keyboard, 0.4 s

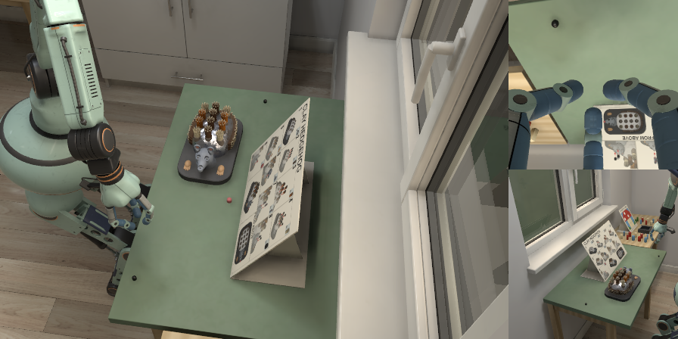R -257 1040 680, 24 96 -12, 69 -9 71, 23, tips 0 -20 147, 17 9 146, -17 10 146. Base. Camera 1210, 2 78 63, 100 -2 0

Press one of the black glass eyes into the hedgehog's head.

> a22 s54 i1 e9 l3 x1
